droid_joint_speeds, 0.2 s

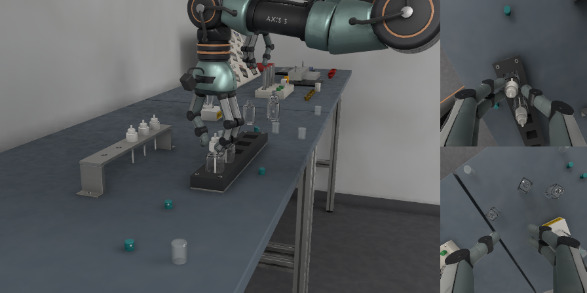R joints 27 12 75 11 -102 -75, 557 -331 1013, 0 0 -100, 31 95 0, 45, tips 0 -32 145, 12 30 146, -12 30 147. L joints -4 8 101 8 -98 169, 399 280 934, 0 0 -100, 98 -22 0, 25, tips 0 21 146, 12 -21 146, -12 -20 146. Torso joints 925. Base. Camera 20 1018 1164, 43 -86 -28, -90 -44 0

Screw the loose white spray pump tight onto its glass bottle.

[0.00, 0.00, 0.00, 0.00, 0.00, 0.00, 0.64, 0.000, 0.000, 0.000, 0.000, 0.000, 0.000, 0.000, 0.000, 0.000, -0.01, 0.00, -0.02, 0.01, 0.05, -0.06, 0.88, 0.000, -0.013, 0.000, 0.000, 0.014, 0.001, 0.000, 0.010, 0.000, 0.000, 0.000, 0.000, 0.00]
